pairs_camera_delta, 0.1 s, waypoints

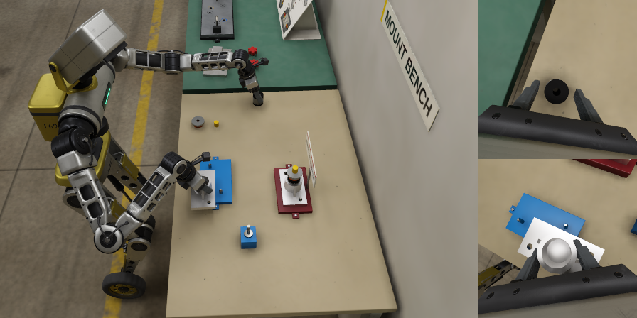R -125 87 1535, 35 35 87, 65 58 -49, 61. L 83 -277 1891, 37 55 75, 17 75 -63, 68. Base. Camera 1319, -1 -64 -76

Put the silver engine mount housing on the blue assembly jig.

R: position x=+29 y=-42 z=+38 rotation rx=-0.2 ry=+0.2 rz=-0.2 grip=-10 | L: position x=+0 y=+0 z=+0 rotation rx=+0.0 ry=+0.3 rz=+0.2 | base forward=+0 left=+0 turn_left=+0.0
